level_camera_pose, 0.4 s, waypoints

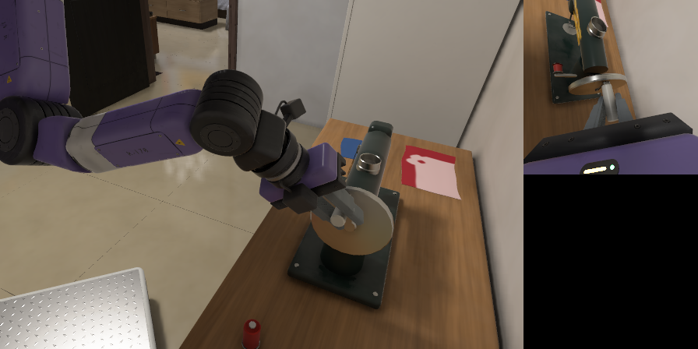R 156 355 415, 70 70 16, 71 -64 -30, 21. Camera 1334, 4 56 82, 100 -7 0
R539589354570570516571436470021

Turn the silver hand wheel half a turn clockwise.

R543588352571569516570435470020
